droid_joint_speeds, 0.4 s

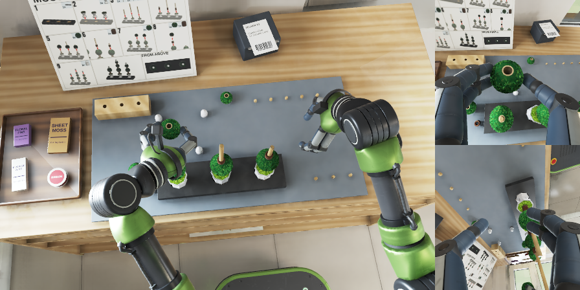R joints -17 6 113 -7 -78 -145, 538 -54 227, 4 28 -96, -98 21 2, 56, tips 0 -37 146, 12 36 147, -12 36 147. L joints 25 -4 118 61 -92 52, 556 269 271, 79 -11 -60, -14 -99 0, 39, tips 0 29 145, 12 -28 147, -12 -28 147. Torso joints 716. Camera 230 193 1082, 33 -3 -94, -11 -99 -1

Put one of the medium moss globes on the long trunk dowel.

[0.32, 0.01, -0.03, 0.52, 0.14, -0.30, 0.55, 0.000, 0.000, 0.000, 0.000, 0.000, 0.000, 0.000, 0.000, 0.000, -0.30, -0.22, 0.54, -0.10, -0.01, 0.36, 0.81, 0.000, 0.000, 0.000, 0.000, 0.000, 0.000, 0.000, 0.000, 0.000, 0.000]
